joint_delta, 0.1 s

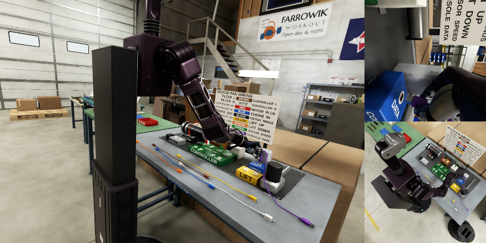R joints 26 18 -35 61 -40 -58 36, 578 -294 79, 12 -75 -65, 99 2 17, 4, tips 13 27 104, 13 50 105, 6 38 53, -8 36 47, -19 35 43. Torso joints 884. Base. Camera -333 -679 463, 63 74 -24, 77 -64 8

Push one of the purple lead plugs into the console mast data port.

R509491499471497508507496t501511497i502489496m500500500r500500500l500500500 B500500500
